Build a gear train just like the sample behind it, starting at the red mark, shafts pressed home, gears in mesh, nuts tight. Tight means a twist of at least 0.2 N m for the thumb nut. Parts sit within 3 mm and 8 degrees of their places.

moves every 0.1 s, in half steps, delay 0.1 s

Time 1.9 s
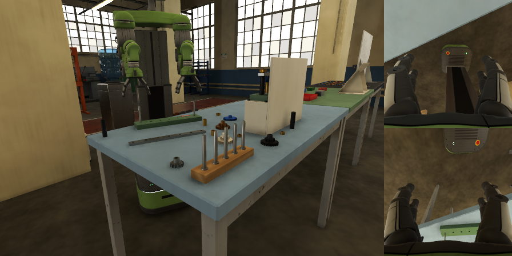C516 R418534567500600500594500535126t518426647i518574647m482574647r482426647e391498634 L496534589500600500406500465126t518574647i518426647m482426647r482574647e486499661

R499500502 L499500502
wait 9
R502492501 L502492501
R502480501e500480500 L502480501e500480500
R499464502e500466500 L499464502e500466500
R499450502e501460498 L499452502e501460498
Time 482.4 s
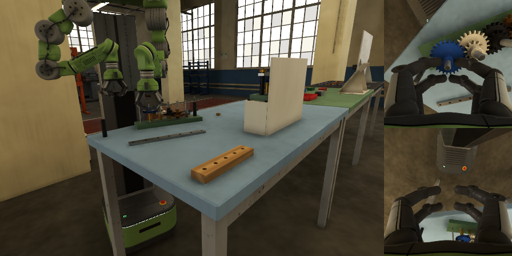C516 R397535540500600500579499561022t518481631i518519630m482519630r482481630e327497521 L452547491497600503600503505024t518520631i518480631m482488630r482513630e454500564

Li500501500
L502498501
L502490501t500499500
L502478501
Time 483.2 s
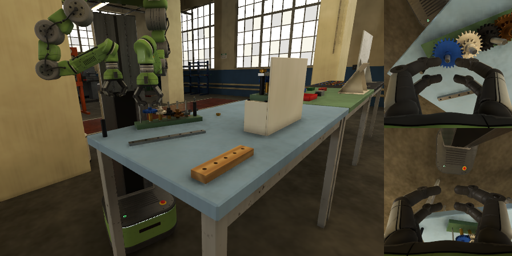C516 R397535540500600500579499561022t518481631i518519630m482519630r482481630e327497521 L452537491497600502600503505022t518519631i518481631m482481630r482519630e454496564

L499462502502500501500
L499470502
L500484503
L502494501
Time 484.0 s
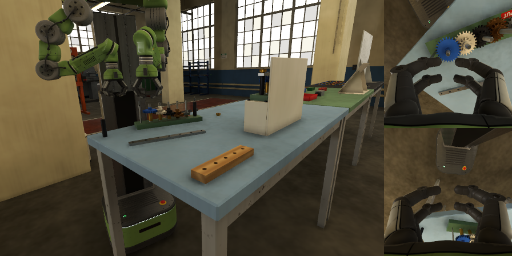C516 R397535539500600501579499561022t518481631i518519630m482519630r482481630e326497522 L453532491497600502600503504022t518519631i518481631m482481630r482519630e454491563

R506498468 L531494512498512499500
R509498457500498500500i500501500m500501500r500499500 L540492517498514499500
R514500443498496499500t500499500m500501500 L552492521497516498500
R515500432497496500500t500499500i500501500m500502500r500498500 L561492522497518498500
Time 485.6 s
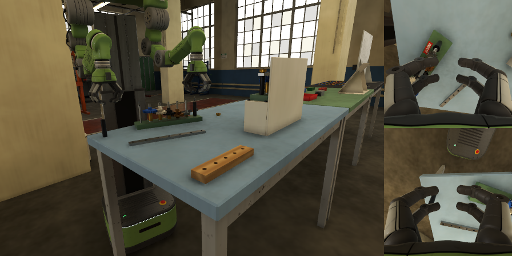C516 R410535474500600501570499572031t518477630i518524631m482524631r482476630e368496534 L511529513499600500582501443034t518525631i518475631m482475631r482525630e464485570

R517498423498496499500 L562500558500522497500t500504500i500496500m500496500r500504500
R515498432498494499500 L559500561501522498500t500502500i500499500m500499500r500502500
R512502447 L555500563501522498500t500504500i500496500m500496500r500504500e513500509
R510506460496496499500 L554500565501522498500t500501500i500499500m500498500r500501500
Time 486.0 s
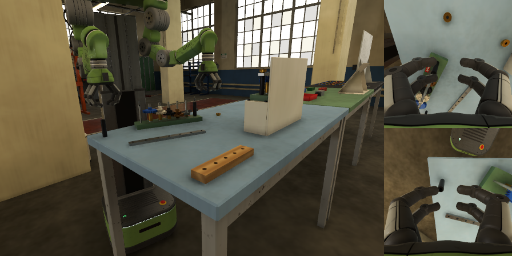C516 R413536459500600502567499574031t518477630i518524631m482524631r482476630e375496522 L525529526499600500571501430040t518528631i518472631m482472631r482528631e467485572

R507512470 L549500561501520498500t500504500i500496500m500496500r500504500
R505516479 L543498554501518498500t500501500i500499500m500499500r500501500
R503524490 L534498545501514498500t500503501i500496501m500497501r500504501
R501528496e499510502 L528500536501512498500e513504502
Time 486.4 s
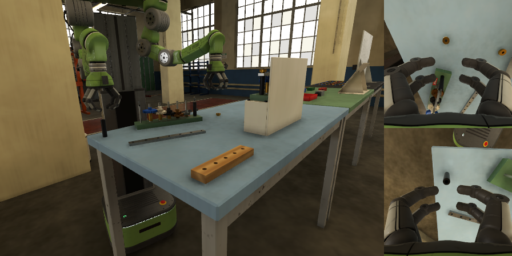C516 R415539454500600500566500575031t518477630i518524631m482524631r482476630e377498518 L535529537499600500561501421046t518531631i518469631m482469631r482531631e469484574

R500526500 L521500525500510500500
R499520502 L515498521500506500500
R499512502 L506498512
hold
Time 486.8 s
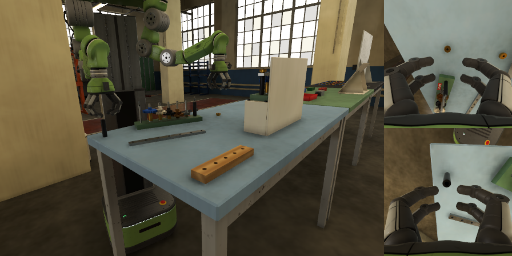C516 R415544454500600500566500575031t518477630i518524631m482524631r482476630e377500519 L538530541499600500557501418050t518533632i518467632m482468632r482533631e471485574

hold
hold
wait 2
R498498503
R496498502 L497498500
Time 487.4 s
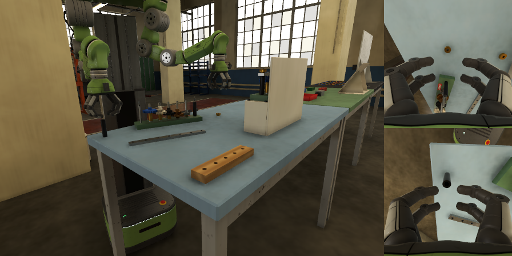C516 R415544454500600500566500575031t518477630i518524631m482524631r482476630e377500519 L538530541499600500557501418050t518533632i518467632m482468632r482533631e471485574

R496498502
hold
hold
hold
R497506500
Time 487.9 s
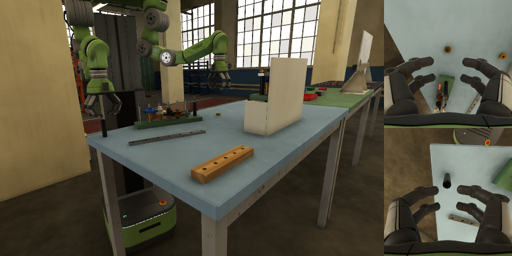C516 R415544454500600500566500575031t518477630i518524631m482524631r482476630e376500519 L538529541499600500557501418050t518533632i518467632m482468632r482533631e471485574

R497514500t500501500i500499500m500499500
R497518500r500501500
R497520500t500502500i500498500m500498500r500502500
R497520500i500497499m500497499r500503499
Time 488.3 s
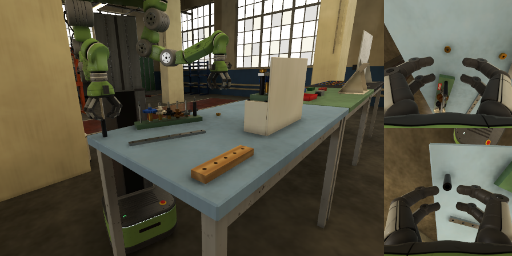C516 R414548454500600500566500575029t518478630i518523631m482523630r482477630e376501519 L538529541499600500557501418050t518533632i518467632m482468632r482533631e471485574

R497520500i500498500m500498500r500502500
R499518502i500497499m500497499r500502499
R499514502t500504498i500493497m500494497r500506497
R499508502t501500500i500498500m500499500r500501500
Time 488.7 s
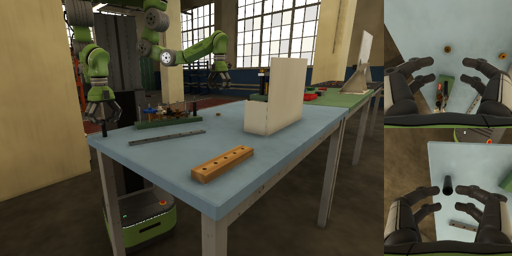C516 R414552454500600500566500575024t518479630i518519630m482519629r482480629e376503520 L538529541499600500557501418050t518533632i518467632m482468632r482533631e471485574

Rt500503499i500495499m500495499r500505499
Rt500499501i500504502m500503502r500497502
hold
Rt500501501i500499501m500499501r500501501
Rt500505501i500496501m500496501r500504501
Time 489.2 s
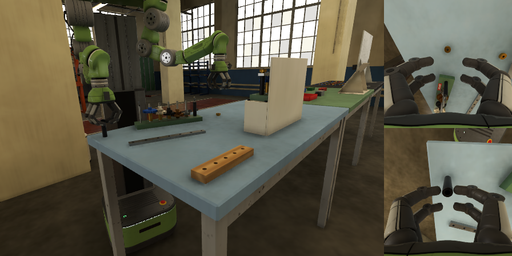C516 R414552454500600500566500575023t518480630i518519630m482519630r482480630e376503520 L538529541499600500557501418050t518533632i518467632m482468632r482533631e471485574

R499500502t500506500i500495500
Rt500505500i500495500m500495500r500505500
Rt500499500i500499500m500495500r500505500
Rt500500499i500497498m500498499r500502499
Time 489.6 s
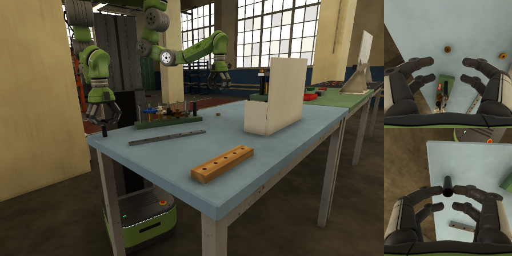C516 R414552454500600500566500575015t518485631i518516631m482513631r482486630e376503520 L538529541499600500557501418050t518533632i518467632m482468632r482533631e471485574

Rt500502498i500494497m500496498r500503498
hold
R499498502t500504498i500494498m500496498r500503498
Rr500503499
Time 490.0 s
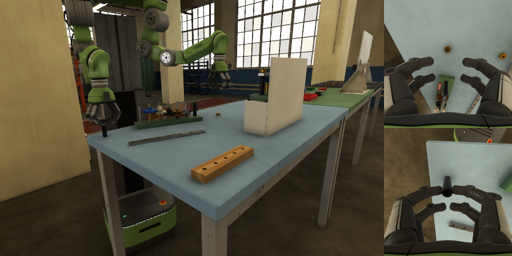C516 R414552454500600500566500575014t518484630i518514630m482510629r482489629e376503520 L538529541499600500557501418050t518533632i518467632m482468632r482533631e471485574

Rt500504498
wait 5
Rt500506497i500490495m500497498r500503498
Rt500510495i500486492m500492495r500508495
Ri500485492m500492495r500508495
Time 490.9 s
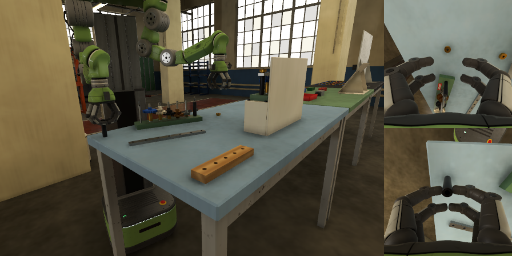C516 R414552454500600500566500575013t518485630i518514631m482507627r482492627e376503520 L538529541499600500557501418050t518533632i518467632m482468632r482533631e471485574

Rt500511494i500484491m500492496r500508496
R499496502t500510495i500484492m500493497r500507497
R499494502i500485492
R499492502m500494497r500506497
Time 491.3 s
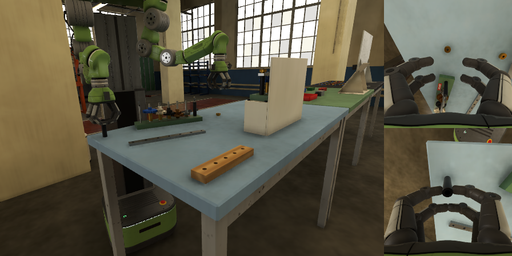C516 R414552454500600500566500575012t518485630i518514631m482506627r482493627e376503520 L538529541499600500557501418050t518533632i518467632m482468632r482533631e471485574

R497490500t501509496i500486493m500495498r500505498
R497488500t501508496i500488494m500496498r500504498
R499488502t500507497m500497499r500503499
R499488502t500506497i500489495m500498499r500502499
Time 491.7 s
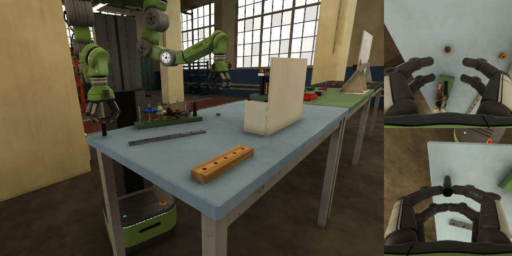C516 R414550454500600500566500575012t519486631i518514631m482506628r482493628e376502520 L538529541499600500557501418050t518533632i518467632m482468632r482533631e471485574

R499488502i500490495m500499499r500501499
R499490502t500506497i500491496m500499500r500501500
Rt500505497m500499500
Ri500492496m500499500r500501500
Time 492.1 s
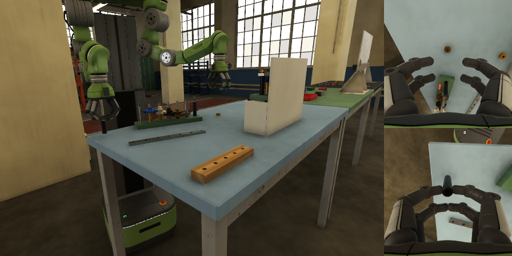C516 R414548454500600500566500575013t519485631i518514631m482506628r482493628e376502520 L538529541499600500557501418050t518533632i518467632m482468632r482533631e471485574

Rm500500499r500501500
Rt500505498r500500499
R499492504m500501500
R502482507m500499500
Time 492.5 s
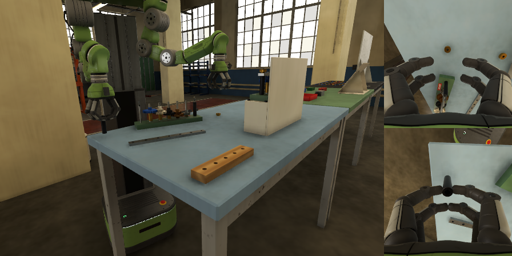C516 R414548454500600500566500575013t519485631i518514632m482507628r482493628e376502520 L538529541499600500557501418050t518533632i518467632m482468632r482533631e471485574

R507472510t500506497r500501500
R509464512i500491495m500498499
R511456515
R514450518
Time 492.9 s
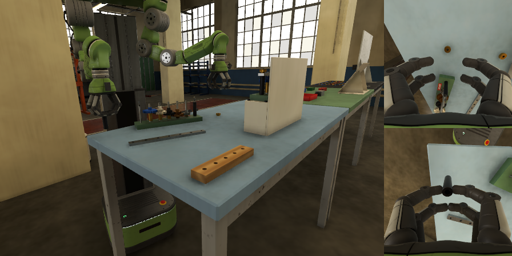C516 R417540457500600500566500575013t519485632i518514631m482507628r482493628e377499520 L538529541499600500557501418050t518533632i518467632m482468632r482533631e471485574

R516444519
R516440522
R520440527t500505497i500492496m500499500
R525446531
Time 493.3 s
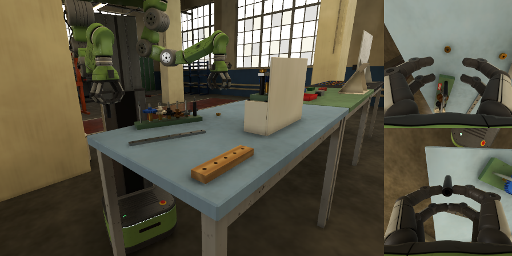C516 R421528461500600499566500575013t519485632i518514631m482507628r482493628e377492520 L538529541499600500557501418050t518533632i518467632m482468632r482533631e471485574

R532456538
R536464542
R538474546
R537482544
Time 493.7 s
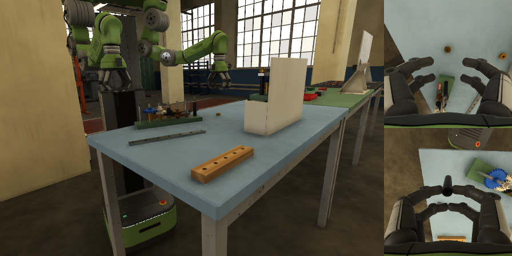C516 R427521469500600499566500575013t519485632i518514631m482507628r482493628e379486522 L538529541499600500557501418050t518533632i518467632m482468632r482533631e471485574

R532486538e502476507 Le500502500
R525490533m500500499
R522494528
R519496524
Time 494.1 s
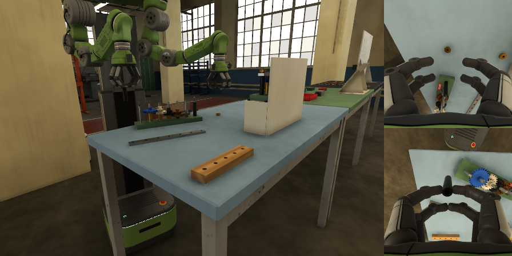C516 R435518477500600500566501575013t519485632i518514631m482507628r482493628e379483524 L538530541499600500557501418050t518533632i518467632m482468632r482533631e471485574

R518496523m500499500
R518498523t500506497
R518500523
R518502523i501492496
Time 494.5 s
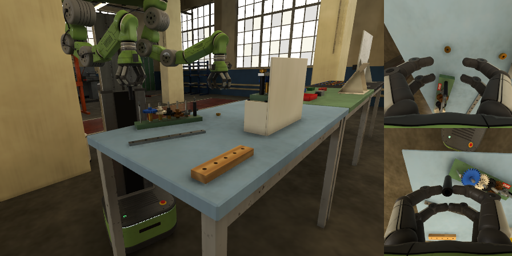C516 R439518481500600500566500575013t519485632i518514631m482507628r482493628e381483524 L538530541499600500557501418050t518533632i518467632m482468632r482533631e471485574

R518502523i501492496
R518502523
R513500519
R509500514501500498500
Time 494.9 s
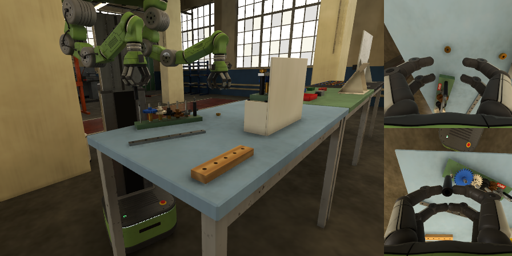C516 R443519487500600500566500575013t519485632i518514631m482507628r482493628e382484524 L538530541499600500557501418050t518533632i518467632m482468632r482533631e471485574

R504500508
hold
hold
Rt500505497i501493497
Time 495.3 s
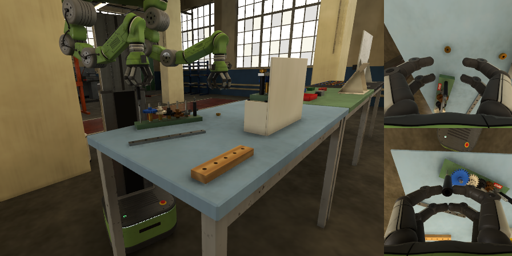C516 R444519487500600500566500575013t519485632i518514631m482507628r482493628e382484524 L538530541499600500557501418050t518533632i518467632m482468632r482533631e471485574

Ri501493497
R494500501499500502500i501493497
R494500501498500503500i501492496
R496502502498500503500
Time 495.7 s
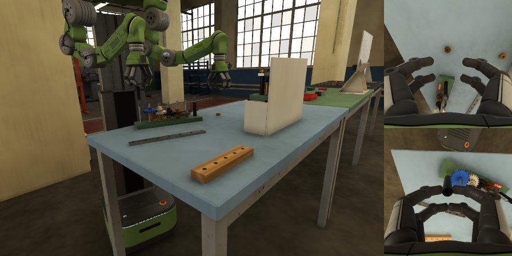C516 R444519487500600500566500575013t519485631i518514632m482507628r482493628e382484525 L538530541499600500557501418050t518533632i518467632m482468632r482533631e471485574

R496504502
R497504500
R497502500
R497502500
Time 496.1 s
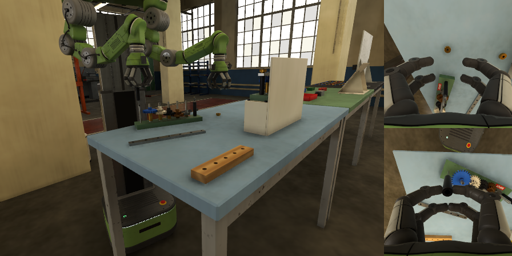C516 R444520487498600499566502575013t519485631i518514632m482507628r482493628e382485525 L538530541499600500557501418050t518533632i518467632m482468632r482533631e471485574

R496504502
hold
R499502502i501492496
R499504502i501492496
